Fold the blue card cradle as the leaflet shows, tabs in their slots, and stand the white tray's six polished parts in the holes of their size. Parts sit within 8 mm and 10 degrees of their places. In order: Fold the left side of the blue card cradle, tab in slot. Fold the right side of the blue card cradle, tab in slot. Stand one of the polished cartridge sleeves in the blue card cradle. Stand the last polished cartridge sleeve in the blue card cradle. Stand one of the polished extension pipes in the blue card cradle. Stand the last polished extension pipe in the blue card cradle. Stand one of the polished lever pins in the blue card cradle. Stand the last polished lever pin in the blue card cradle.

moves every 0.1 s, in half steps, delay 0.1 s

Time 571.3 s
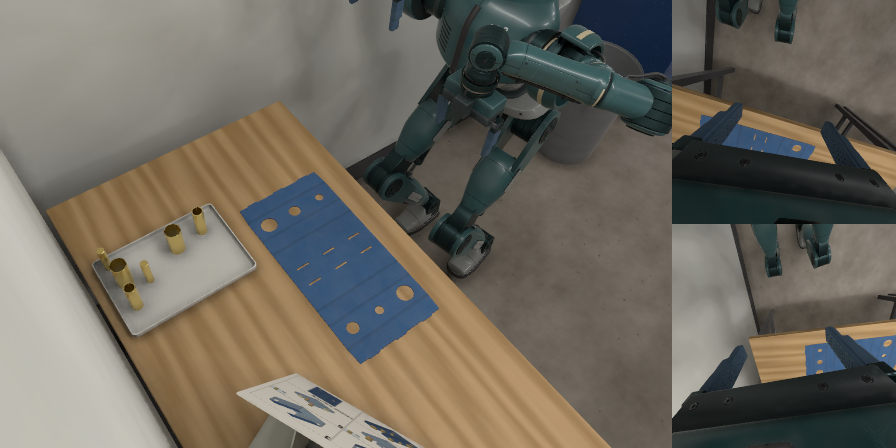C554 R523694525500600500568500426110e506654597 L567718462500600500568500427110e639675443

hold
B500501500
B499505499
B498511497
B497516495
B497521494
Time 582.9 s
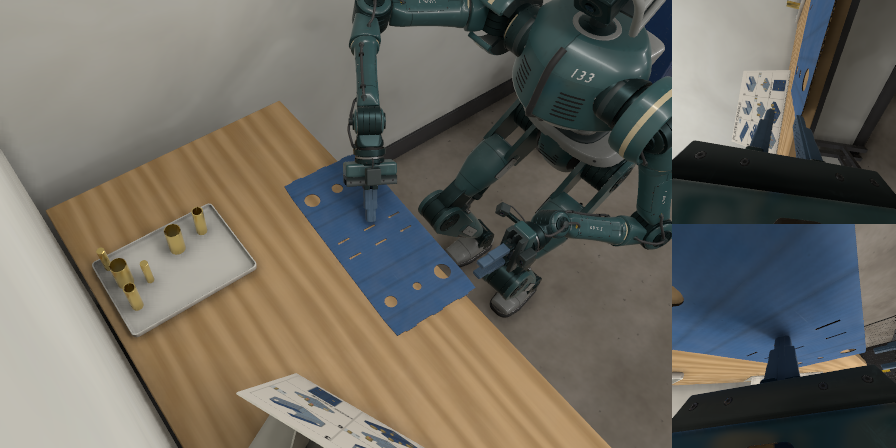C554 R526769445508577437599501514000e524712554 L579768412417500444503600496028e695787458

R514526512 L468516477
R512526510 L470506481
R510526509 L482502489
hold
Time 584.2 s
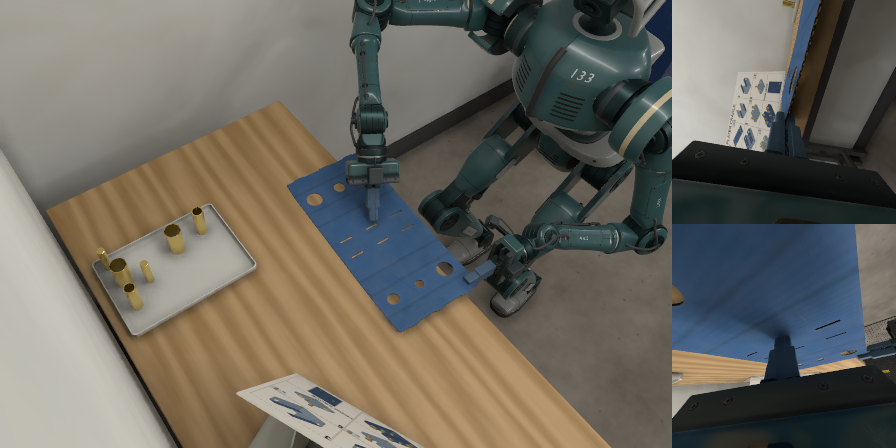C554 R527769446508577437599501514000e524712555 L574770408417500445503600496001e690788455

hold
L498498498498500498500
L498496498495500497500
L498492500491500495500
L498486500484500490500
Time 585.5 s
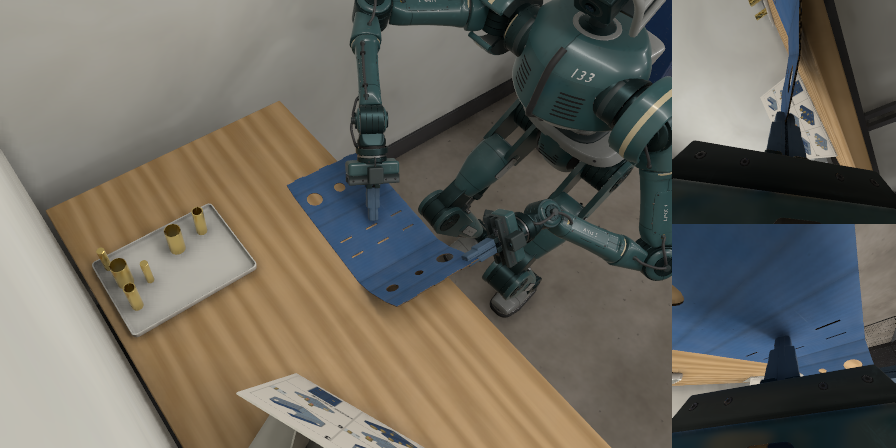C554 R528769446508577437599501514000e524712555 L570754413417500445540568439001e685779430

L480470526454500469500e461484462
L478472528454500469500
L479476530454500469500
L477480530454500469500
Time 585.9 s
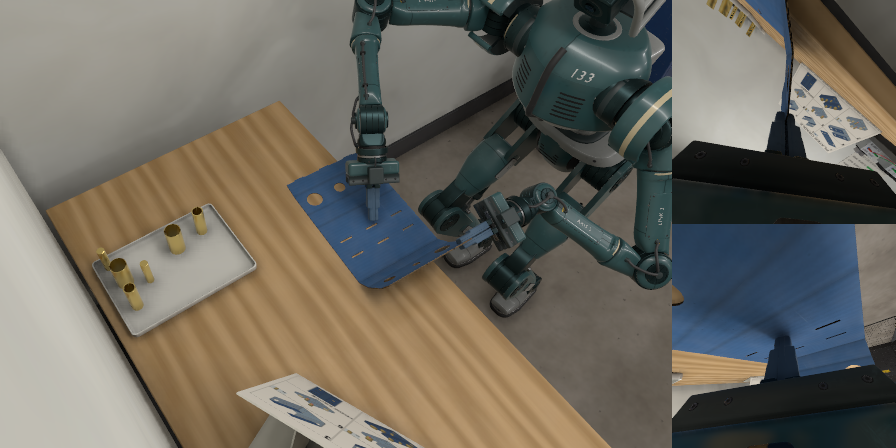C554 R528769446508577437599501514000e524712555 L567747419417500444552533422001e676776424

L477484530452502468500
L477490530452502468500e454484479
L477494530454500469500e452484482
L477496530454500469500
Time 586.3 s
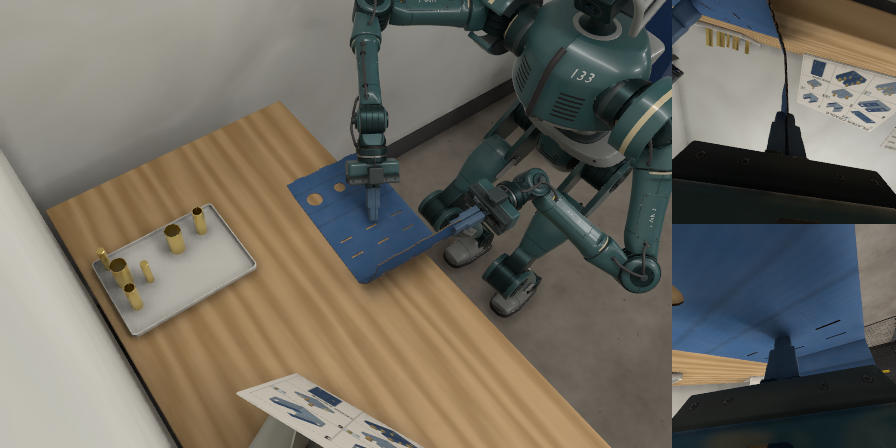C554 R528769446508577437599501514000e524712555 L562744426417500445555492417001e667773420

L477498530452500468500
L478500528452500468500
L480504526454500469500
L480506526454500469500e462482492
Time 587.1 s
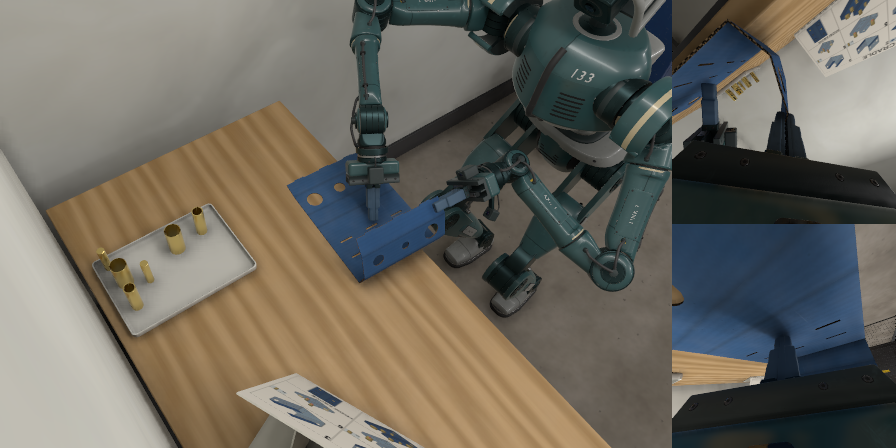C554 R528769446508577437599501514000e524712555 L554745438417500445533421449001e650767417

L483516519452500469500
L483516519452500468500e471480495
L485516517452500468500e470478493
L486518514452500469500e473480494
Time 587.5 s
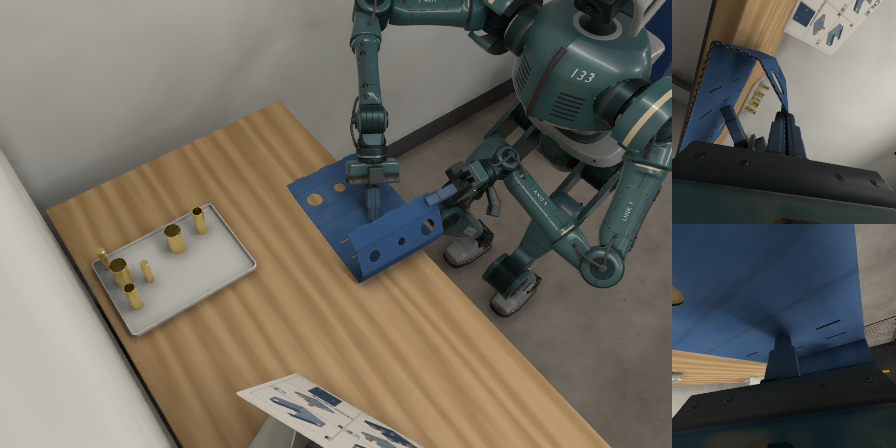C554 R528769446508577437599501514000e524712555 L551748442417500445513403481001e644764416

L488518512454500469500e477482496
L489518510454500469500e479482495
L491518508452500469500e481480495
L491520508452500469500e481480495
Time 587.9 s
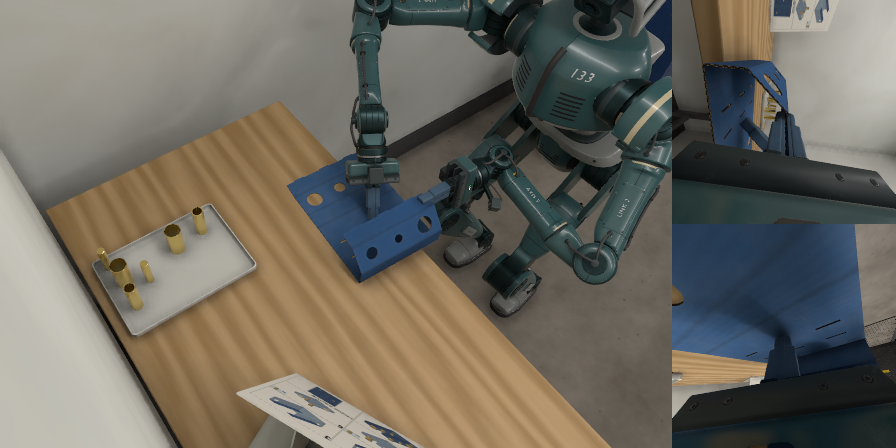C554 R528769446508577437599501514000e524712555 L549752445417500445490402515001e640760415

L493520505452500469500e481480495
L494518503452500468500
L496518501452500468500
L496518501452500469500
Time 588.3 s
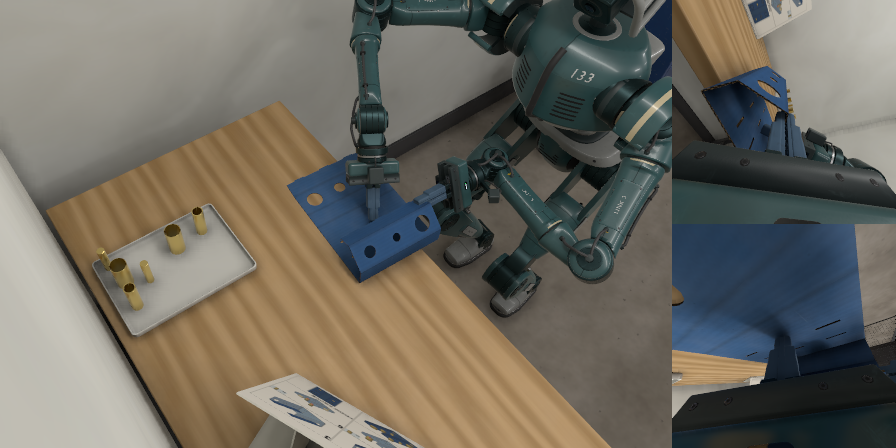C554 R528769446508577437599501514000e524712555 L549756446417500445468418548001e636756414

L496518501454500469500
L498516498454500469500e485476492
L497518496452500469500e485474492
L499520496452500469500e485476494
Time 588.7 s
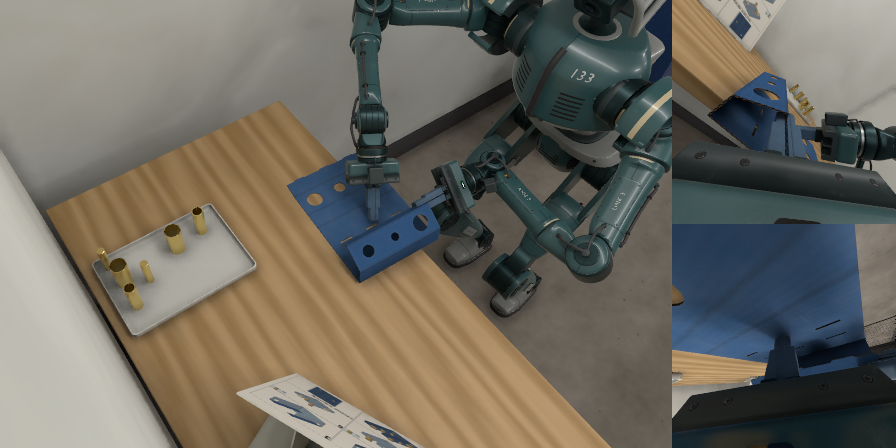C554 R528769446508577437599501514000e524712555 L548759446417500445453448571001e633751413

Re501500494 L499520496452500469500e487478496
L499520496452500469500e487478496
L499520494457500473500
L499518494466500477500
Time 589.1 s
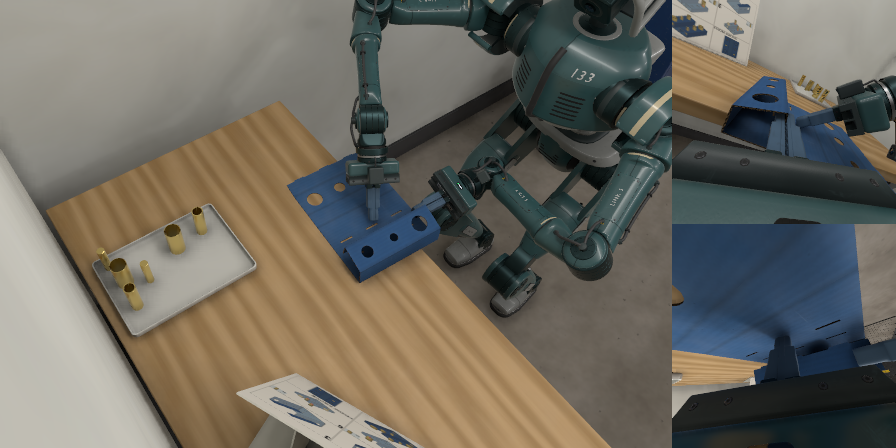C554 R528769446508577437599501514000e524711554 L549763446416500445446486583001e630747412

L499512496477500486500
L497508496489500494500
hold
hold
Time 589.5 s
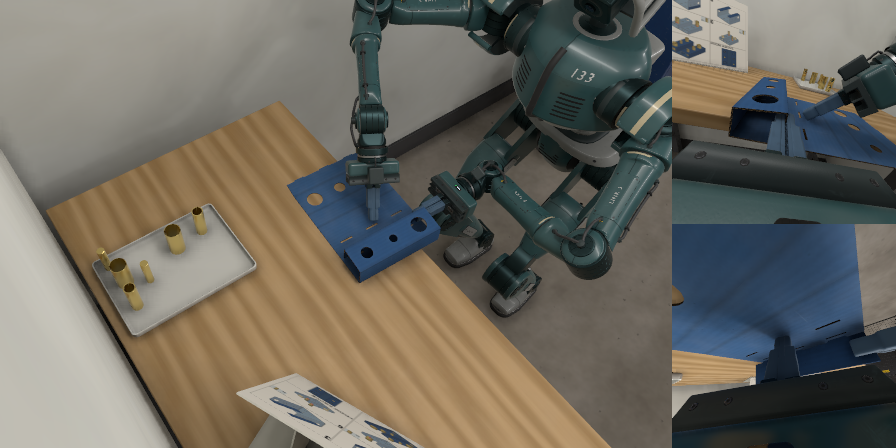C554 R528769446508577437599501514000e524711554 L549765445417500445445499583001e630746412

hold
L499500496498500500500
L499502494
hold
L499502496
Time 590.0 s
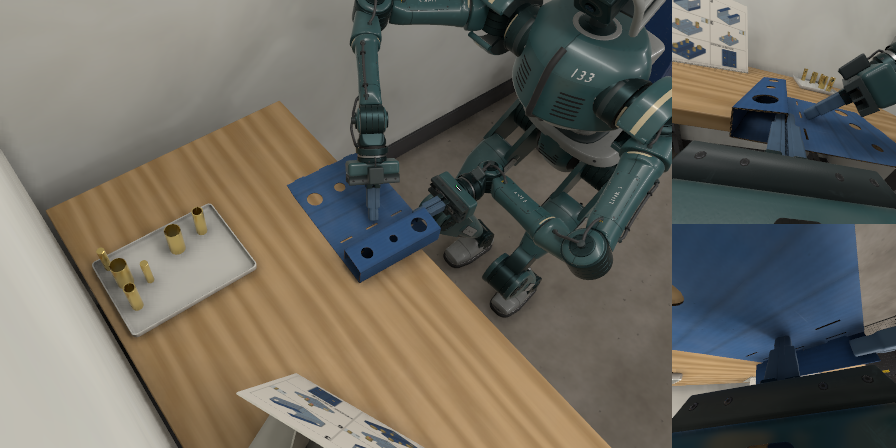C554 R528769446508577437599501514000e524711554 L549765445416500445445500584001e630746412

L499506496
L497508496
L498512498498498500500
L498514498
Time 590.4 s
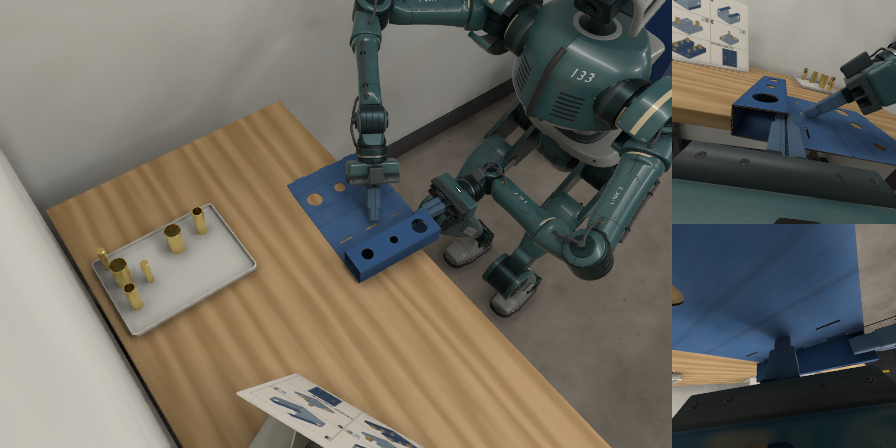C554 R528769446508577437599501514000e524711554 L549766445417500445445500583001e630746412

hold
hold
hold
R503526506506498497528 L500504498500500502521
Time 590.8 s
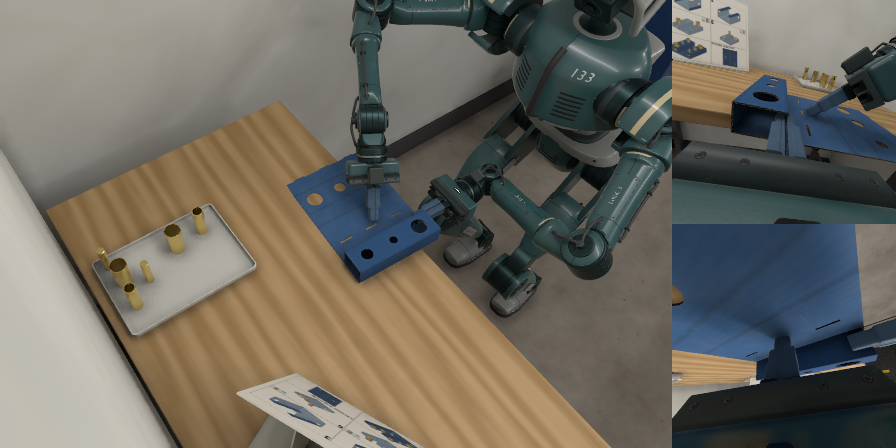C554 R528769446508577437599501514000e524711554 L549767445417500445445501583001e630747412

R500526502 L500500500
L500498500
L500498502
L502500502
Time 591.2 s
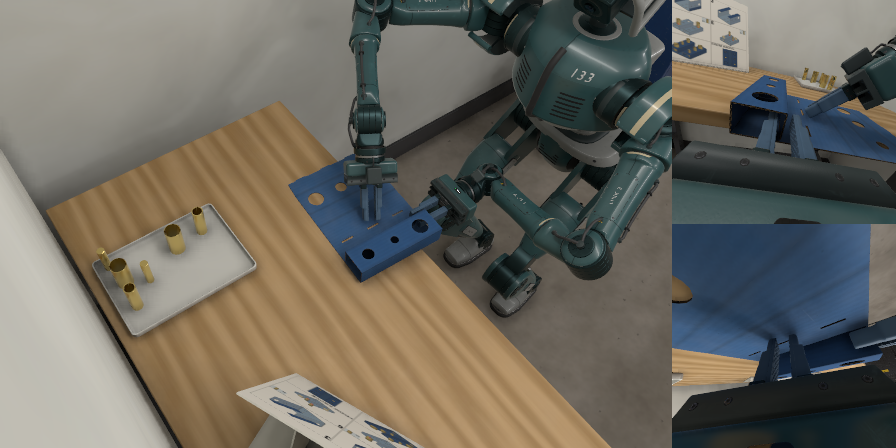C554 R526769446508577437599501514025e524712554 L550767445417499445445500583022e630747412

L505502503
L513502508
R507524503 L525502514
R502516500 L541496526501502496500
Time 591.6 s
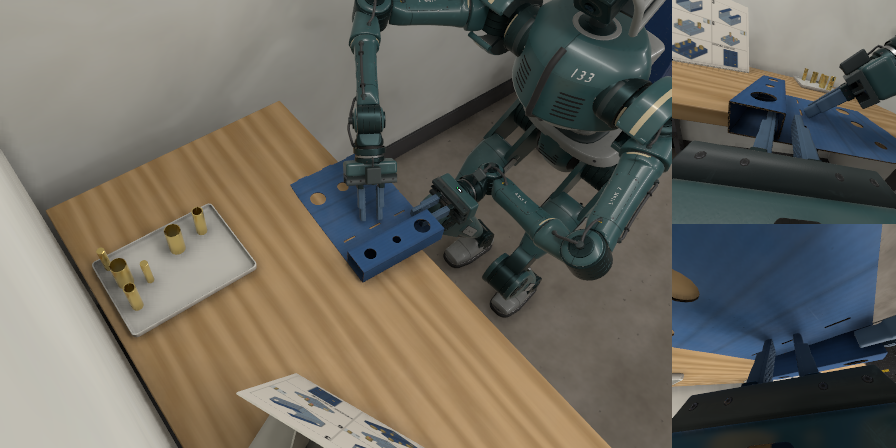C554 R526769446508577437599501514027e524712554 L552767446417499445445500583022e630748412

R494502499 L548482532503506491500
R487482506 L530452523507514483500e523488478
R480460515 L503426506510522474500
R483448521494508501500 L471432483511526468500
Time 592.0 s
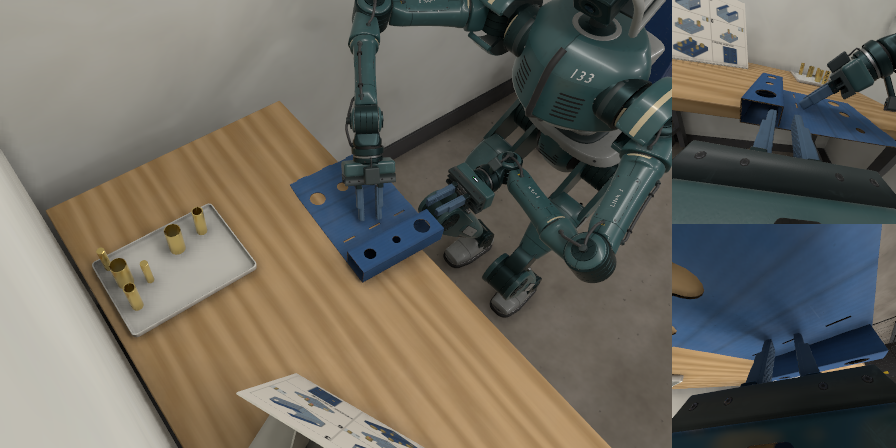C554 R525767447509578439599500515028e524710555 L559760452413510451451502587022e635744408

R488454522486516498500 L447458464510530464500
R495468521472526491500e500494563 L433486450510528466500
R501480520461534484500e503500566 L428502443511526470500
R508484521458536477500e505514566 L425510440509524470500
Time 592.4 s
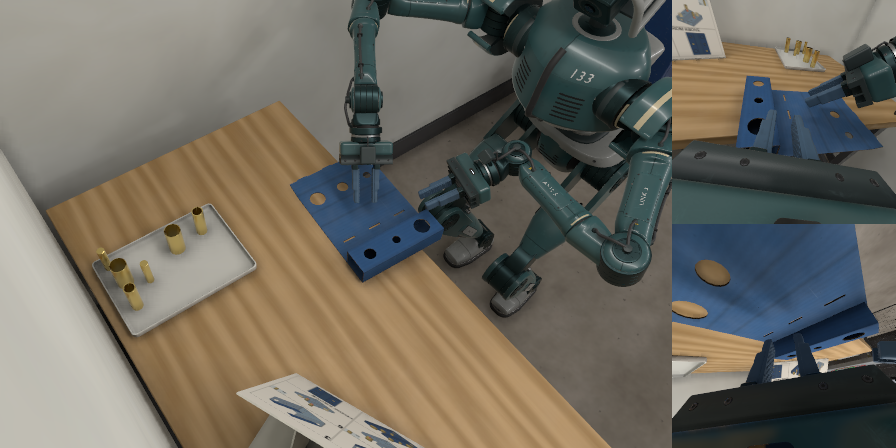C554 R523758451502568427600497500028e524708568 L548752443411535471470505595022e642728399

R510484523459532470500e507538566 L425512438509524470500
R511486527460532466500e511568567 L427512441509522472500e499470496
R509488529461534464500e519588566 L436510446510520476500e482452503
R507488531464534466500e526592560 L453508459507516483500
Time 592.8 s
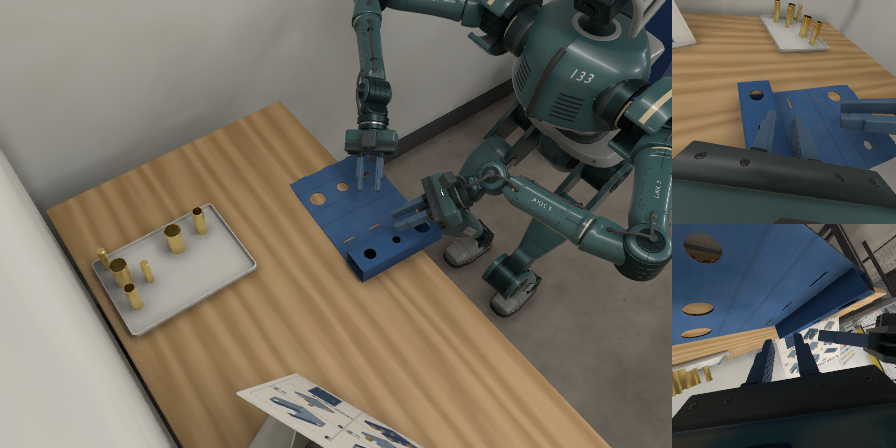C554 R524755457494545411594472480028e526721582 L532755431417555489488502599022e641718398

R506490536468534467500 L466504469504510487500
R502492536468536469500 L481506483
R500494536468538469500
R501496540466540469500 L500502498500500500500
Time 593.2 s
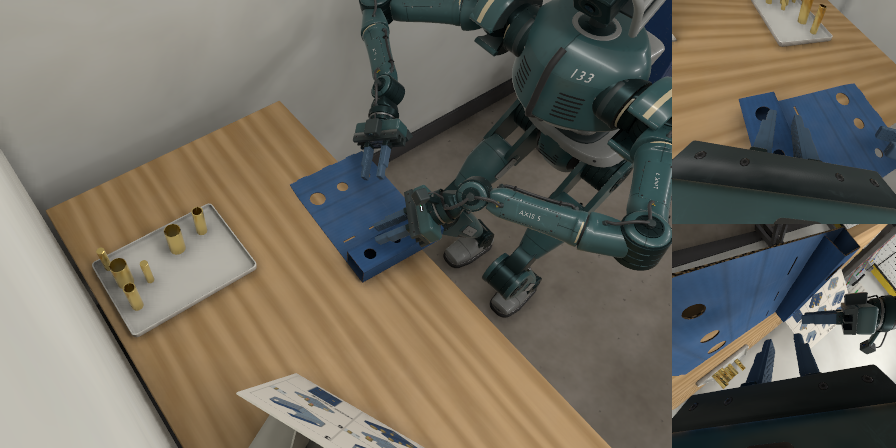C554 R525753464478526406576444467028e535741592 L526755426421561496494500600022e639714399

R501498542464542469500
R498502547464542467500
R499506555460546464500
R498510563453554461500e614612505
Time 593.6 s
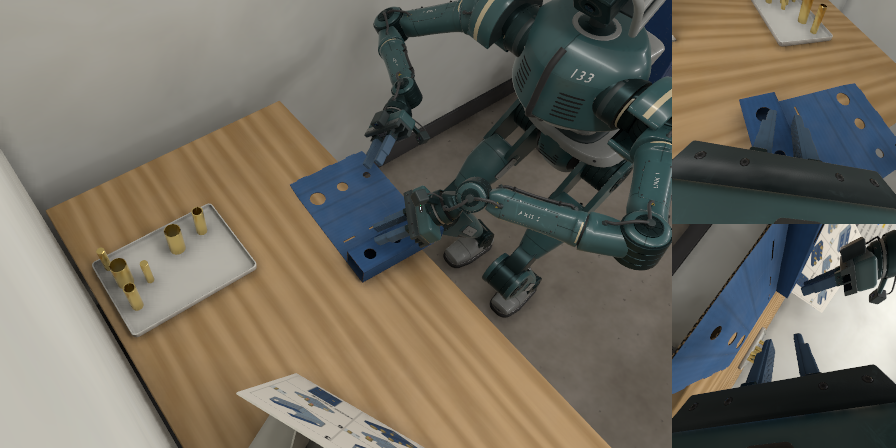C554 R525752474454510412549420465028e550761598 L526755425421561496494499600022e639714399

R498516571451556460500e631608494
R496518574453554461500e635592485
R498518563462548468500e620570478
R499516545472536476500
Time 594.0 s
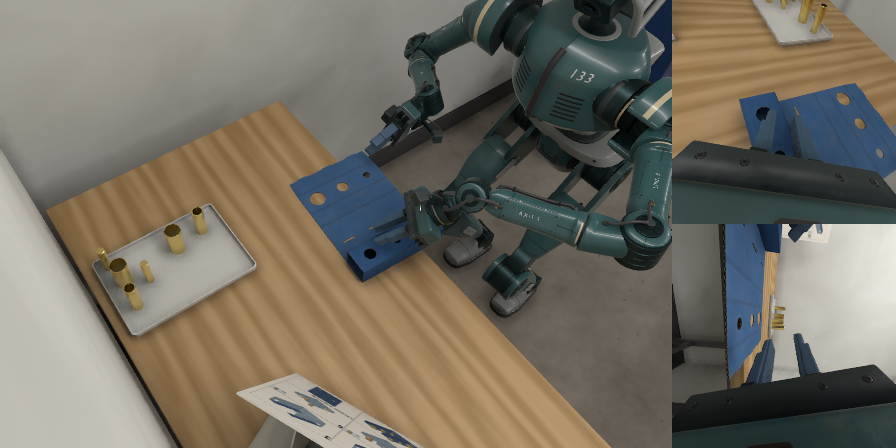C554 R524756490425502434512402483028e576779596 L526755425421561496494499600022e639714399

R500512524484520487500
R502506510493508493500
hold
hold
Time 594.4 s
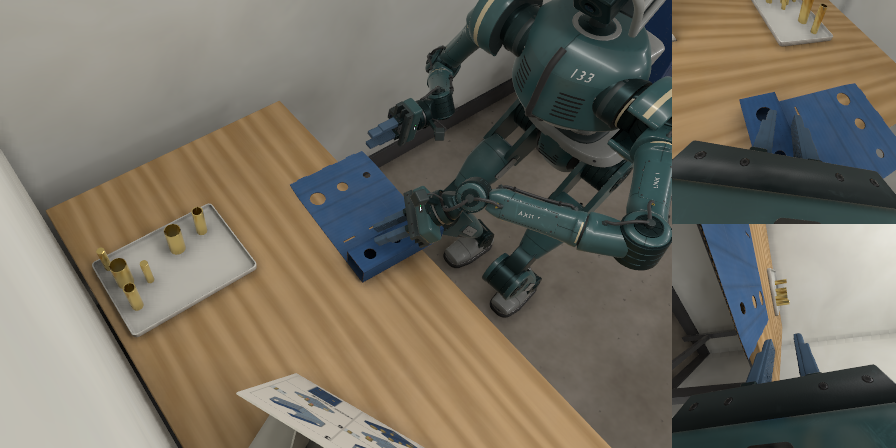C554 R524757495417502445502400493028e584783595 L526755425421561496494500600022e639714399

hold
hold
R500500498
hold
R500502498
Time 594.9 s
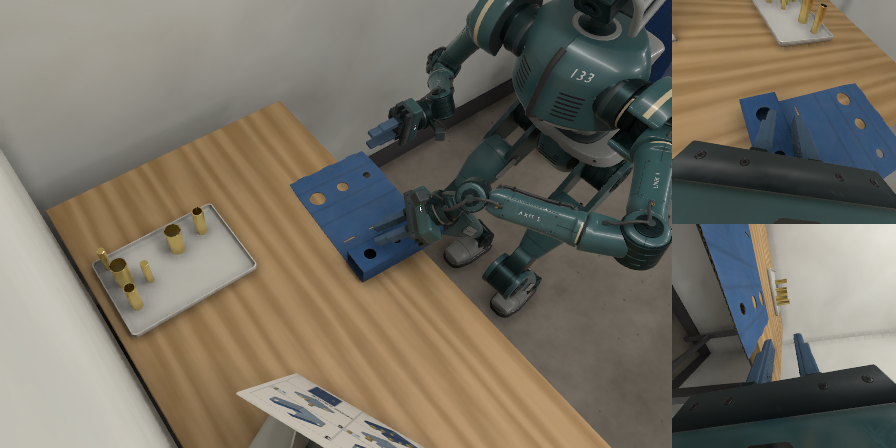C554 R524757495417503445502400493028e583783594 L526755425421561496494500600022e639714399

hold
hold
hold
R502512502 L500510502500500498478
R505528505498502502500 L503518504
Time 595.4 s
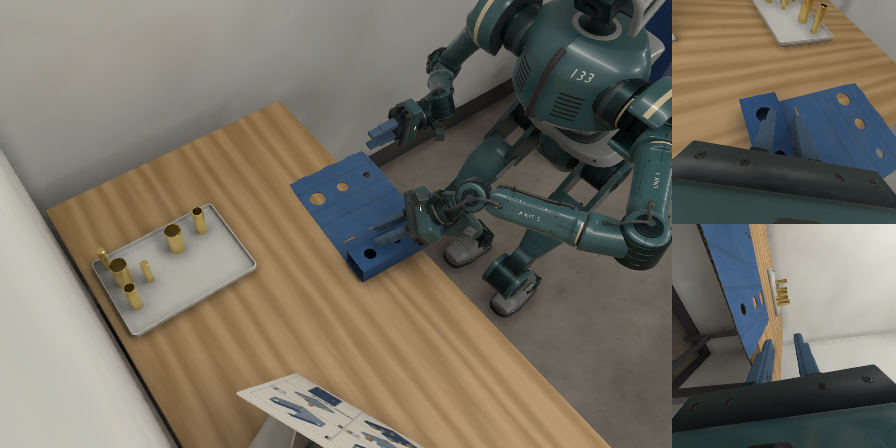C554 R524758495417502444502400493028e584783594 L526755425421561496494500600022e638714399

R508546509496502503500e541502513 L503522504
R508554509496502501500e543502513 L503520504
R492544499496502501500e524504498 L500518502
R476526488e499508484 L500514500
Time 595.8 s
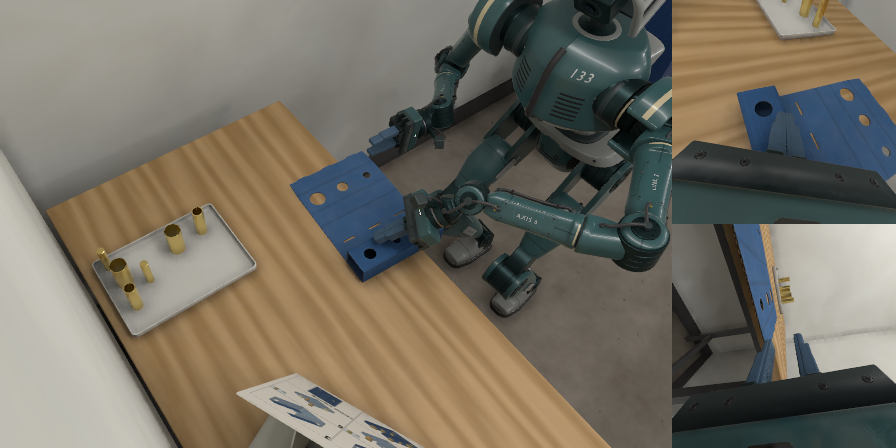C554 R525768496416501446502400495028e592783596 L527760426421562496494500600000e638716399

R470512481e482508479 L500520500
R473504482e479506481 L502524500
R484502490e486502488
R493500497
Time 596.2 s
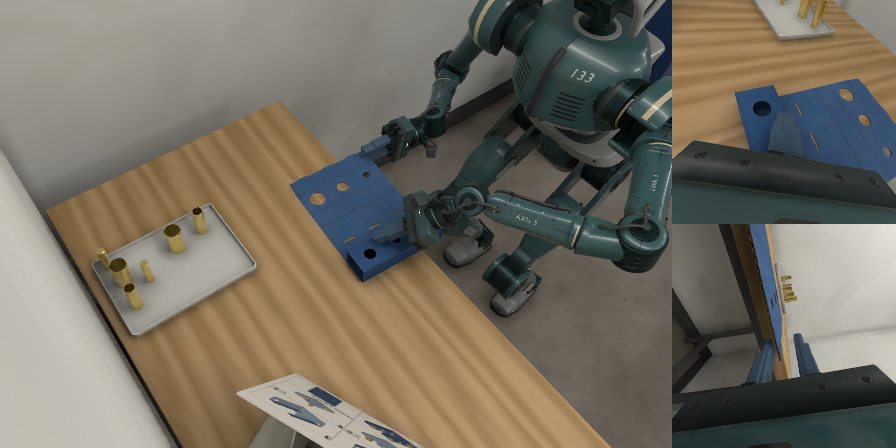C554 R520769493416499446503400496028e589785592 L526760427420560496495500600000e639717399

L502524498
hold
hold
hold
R500502498500500500472
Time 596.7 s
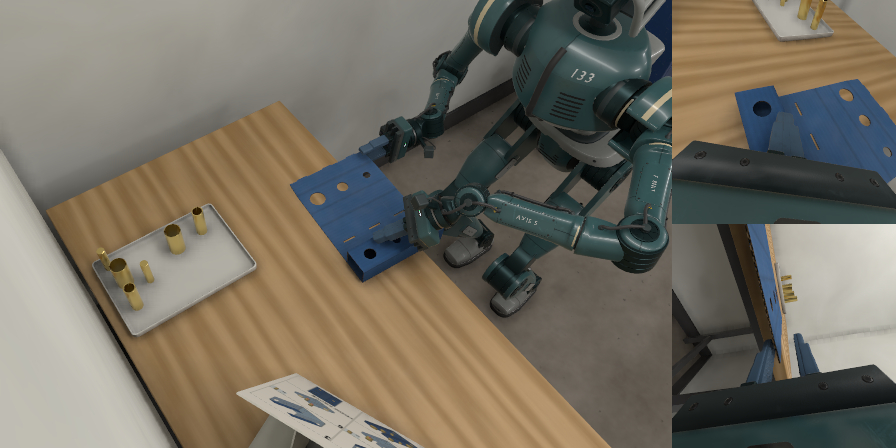C554 R520769493416500446503400496028e588785592 L526760426420560496494500600000e639717399

hold
hold
hold
hold
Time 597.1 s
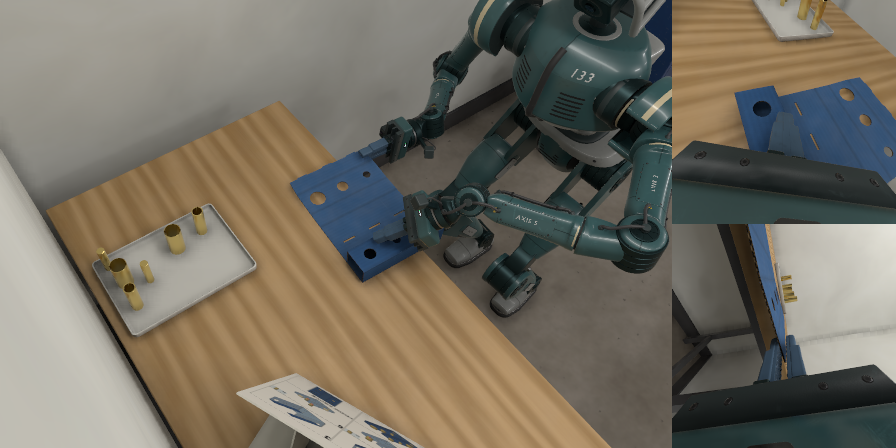C554 R520770493416500446503400496002e589785592 L526760426420559496495500600000e639717399

hold
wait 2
R498498498500500502500
R498496498503500504500
R498492498509500507500
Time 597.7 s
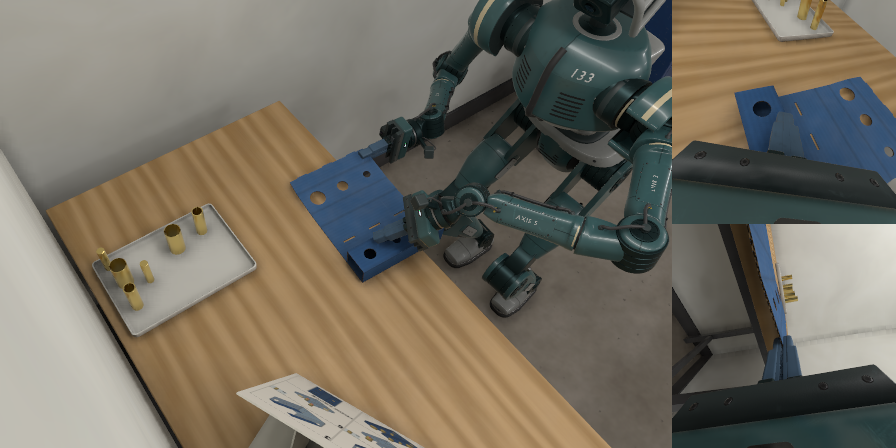C554 R520770493416500446503400495001e588785592 L526760427420560496495500600000e639717399

R499488496516500511500
R499478494527500518500
R503466491537502524500e453488498
R504458489543502529500
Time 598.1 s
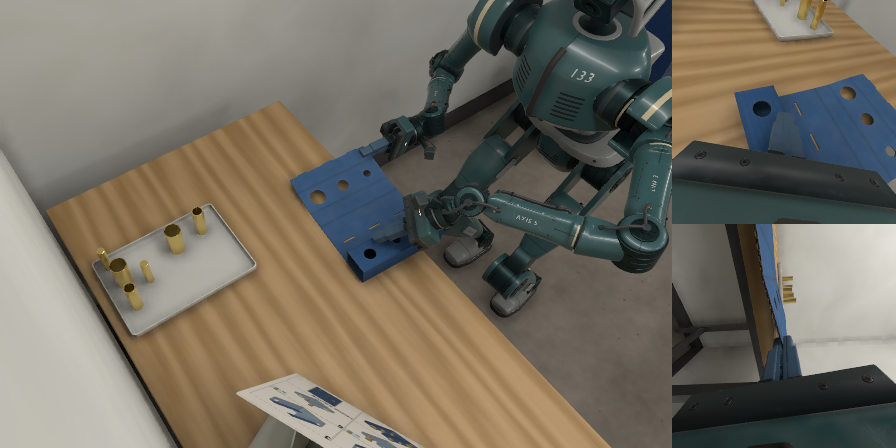C554 R520766492416500446513403479001e581783593 L526760427420560496494500600000e639717399

R506458485548500531500
R507460483548500531500
R509462480546500531500e451492476
R510462478546500531500e452492469
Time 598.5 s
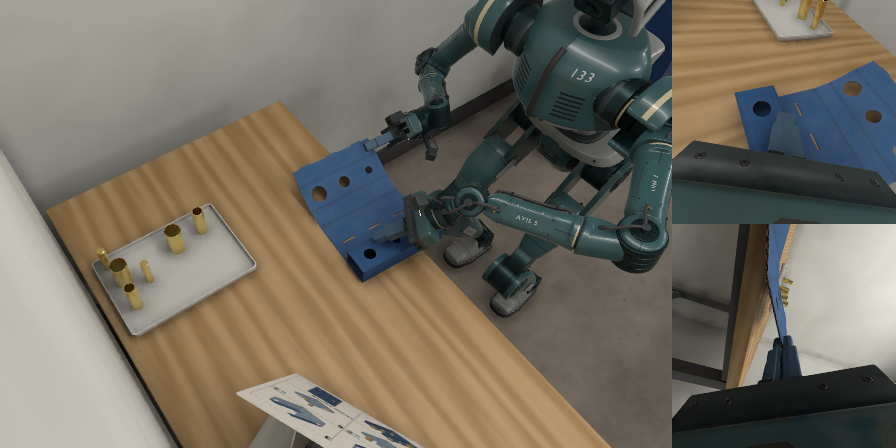C554 R522757489416501446533421448001e571781589 L526760426420560496494500600000e639717399

R512464476548500532500e458492465
R514468473548502532500e463492460
R515470471546502531500e464492455
R517472469546500531500e468494455
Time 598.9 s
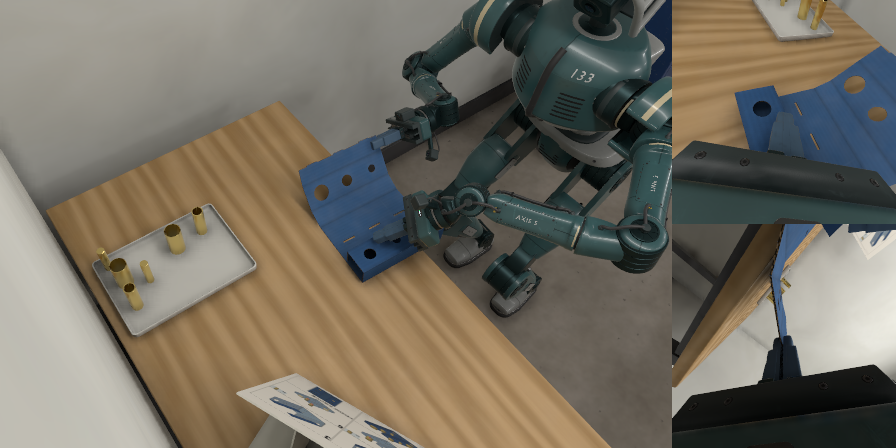C554 R525750484416501446547453425001e562779581 L526760426420560496494500600000e639717399

R517476469546500531500e472494452
R517482469548502531500e472492454
R517486467548502532500e474490454
R517490467548500532500e476490455
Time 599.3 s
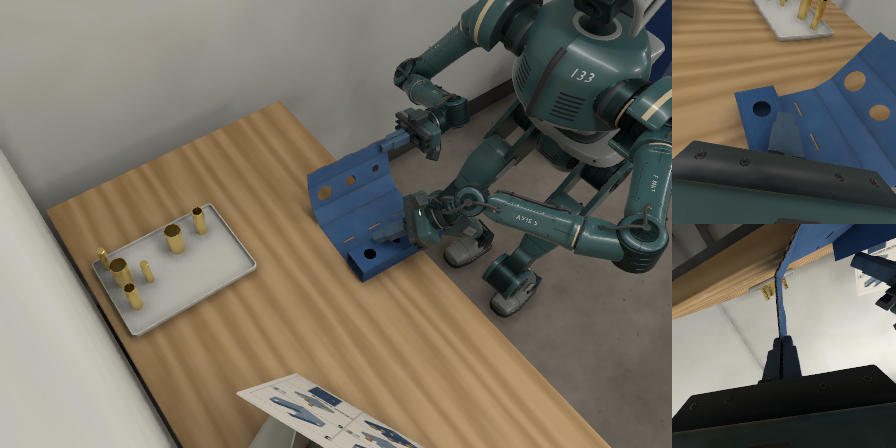C554 R530745477416501446554492416001e557777571 L526760426420560496494500600000e639717399

R515492467548500531500e479490457
R515494469546502531500e479488459
R515498469546502531500e481486461
R515500469548502531500e481486461
